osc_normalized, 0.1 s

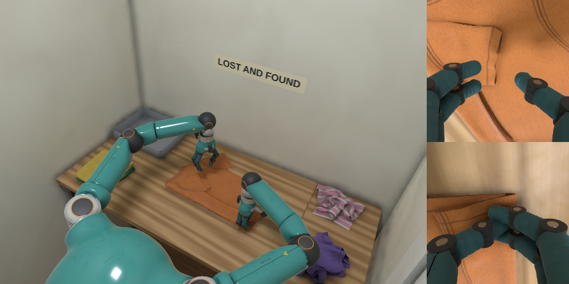R 531 -126 817, 0 -1 -100, -100 -1 0, 0, tips 0 2 138, 12 -1 141, -12 -1 140. L 636 152 899, 0 0 -100, 91 -42 0, 35, tips 0 27 146, 12 -25 147, -12 -25 147. Base. Camera -229 -465 1885, 65 43 -63, 58 -81 4

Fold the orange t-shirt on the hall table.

[-0.016, -0.006, 0.003, 0.000, 0.000, 0.000, 0.79, 0.000, 0.000, 0.000, 0.000, 0.000, 0.000, 0.000, 0.000, 0.000, 0.000, 0.000, 0.000, 0.000, 0.000, 0.000, 0.44, 0.000, 0.000, 0.000, 0.000, 0.000, 0.000, 0.000, 0.000, 0.000, 0.000, 0.000, 0.000]
